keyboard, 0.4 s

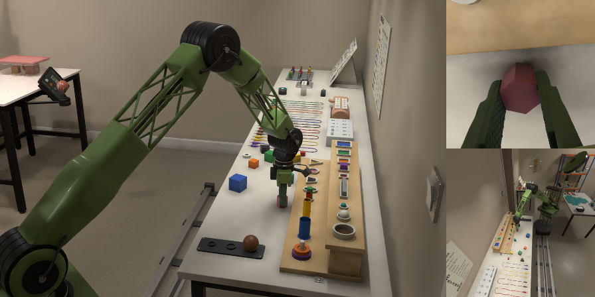R 204 810 1457, 0 100 0, -6 0 -100, 32. Base. Camera 826, 0 38 92, 100 0 0

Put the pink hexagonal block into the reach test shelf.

> d1 r8 x10
